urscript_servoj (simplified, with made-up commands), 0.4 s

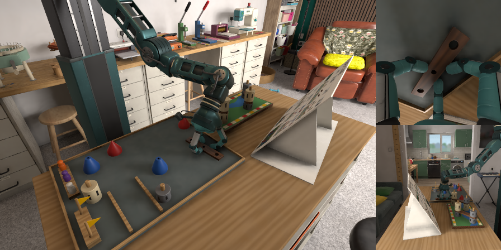R joints -1 38 48 -40 -93 -81, 566 -62 6, 0 0 -100, 14 99 0, 34, tips 0 -29 136, 21 12 135, -19 11 136. Torso joints 720. Base. Camera 829 -546 470, -47 68 -56, 83 56 -2
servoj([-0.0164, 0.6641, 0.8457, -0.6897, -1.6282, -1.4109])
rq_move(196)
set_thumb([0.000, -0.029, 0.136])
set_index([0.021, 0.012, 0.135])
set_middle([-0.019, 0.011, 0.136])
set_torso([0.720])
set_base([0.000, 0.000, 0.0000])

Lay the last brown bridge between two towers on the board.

servoj([-0.0161, 0.6603, 0.8731, -0.6898, -1.6470, -1.4269])
rq_move(224)
set_thumb([0.000, -0.024, 0.135])
set_index([0.017, 0.010, 0.134])
set_middle([-0.014, 0.008, 0.134])
